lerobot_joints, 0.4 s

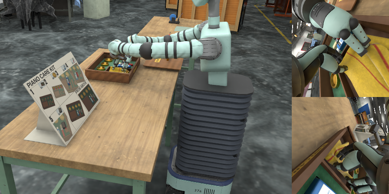R joints 66 29 -45 78 96 -75 -29, 579 -8 35, 28 1 -96, -4 100 1, 18, tips 13 24 104, 18 55 105, 4 55 105. L joints 89 27 -79 51 -81 53 103, 650 -5 43, 28 1 -96, -3 100 0, 19, tips 13 -24 105, 18 -55 106, 4 -55 106. Torso joints 224. Base. Camera 117 1691 725, 16 -88 -45, -98 -20 4
{"right_j1.pos": 66.1, "right_j2.pos": 28.9, "right_j3.pos": -44.9, "right_j4.pos": 77.6, "right_j5.pos": 96.2, "right_j6.pos": -75.2, "right_j7.pos": -28.9, "right_grip.pos": 22, "right_thumb_x.pos": 12.7, "right_thumb_y.pos": 24.3, "right_thumb_z.pos": 104.3, "right_index_x.pos": 17.6, "right_index_y.pos": 55.0, "right_index_z.pos": 105.1, "right_middle_x.pos": 3.5, "right_middle_y.pos": 55.0, "right_middle_z.pos": 105.0, "left_j1.pos": 89.2, "left_j2.pos": 27.1, "left_j3.pos": -79.0, "left_j4.pos": 51.0, "left_j5.pos": -81.2, "left_j6.pos": 53.3, "left_j7.pos": 102.9, "left_grip.pos": 23, "left_thumb_x.pos": 12.7, "left_thumb_y.pos": -23.7, "left_thumb_z.pos": 104.8, "left_index_x.pos": 18.1, "left_index_y.pos": -54.9, "left_index_z.pos": 105.5, "left_middle_x.pos": 3.5, "left_middle_y.pos": -55.1, "left_middle_z.pos": 105.5, "t1.pos": 224.4, "forward.pos": 0.0, "left.pos": 0.0, "turn_left.pos": 0.0}

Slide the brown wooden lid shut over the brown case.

{"right_j1.pos": 66.9, "right_j2.pos": 29.7, "right_j3.pos": -44.9, "right_j4.pos": 79.4, "right_j5.pos": 96.8, "right_j6.pos": -76.3, "right_j7.pos": -26.8, "right_grip.pos": 23, "right_thumb_x.pos": 12.2, "right_thumb_y.pos": 23.8, "right_thumb_z.pos": 104.7, "right_index_x.pos": 17.7, "right_index_y.pos": 55.2, "right_index_z.pos": 105.2, "right_middle_x.pos": 3.5, "right_middle_y.pos": 55.4, "right_middle_z.pos": 105.4, "left_j1.pos": 92.2, "left_j2.pos": 34.5, "left_j3.pos": -79.3, "left_j4.pos": 61.4, "left_j5.pos": -81.9, "left_j6.pos": 54.7, "left_j7.pos": 108.4, "left_grip.pos": 23, "left_thumb_x.pos": 12.8, "left_thumb_y.pos": -23.6, "left_thumb_z.pos": 104.9, "left_index_x.pos": 18.1, "left_index_y.pos": -55.3, "left_index_z.pos": 105.4, "left_middle_x.pos": 3.2, "left_middle_y.pos": -55.7, "left_middle_z.pos": 105.6, "t1.pos": 224.4, "forward.pos": 0.0, "left.pos": -0.2, "turn_left.pos": 0.0}
